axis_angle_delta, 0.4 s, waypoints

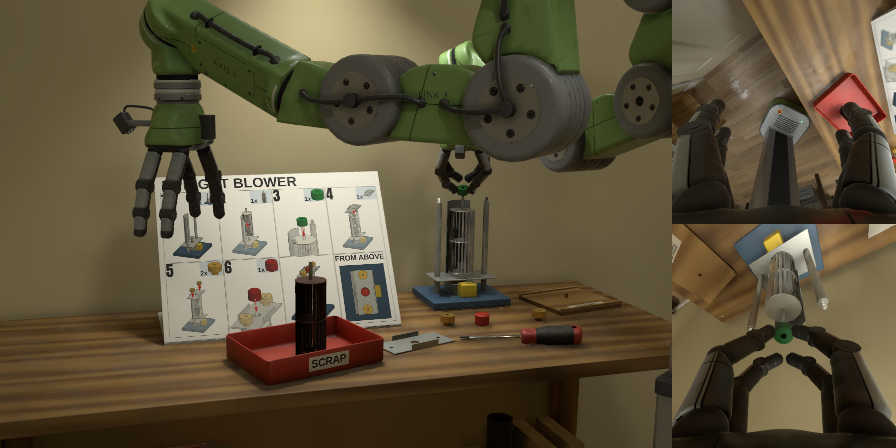R 574 -436 1089, 26 -40 -88, 84 54 0, 16, tips 18 -16 147, 18 16 146, -18 10 144, -18 -9 144. L 516 280 1113, 0 0 -100, 45 -89 0, 126, tips 18 74 147, 18 -74 147, -18 -74 147, -18 74 147. Base. Camera -372 916 1298, 68 -71 -18, -72 -69 0

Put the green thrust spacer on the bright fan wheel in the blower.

right position: 0.0 0.0 -0.7; gripper: 0.1; thumb: 0.0 0.4 -0.2; index: 0.0 -0.6 -0.2; middle: 0.0 0.0 0.0; ring: 0.0 0.0 0.0
left position: 0.0 0.0 0.0
base: 0.0 0.0 0.0
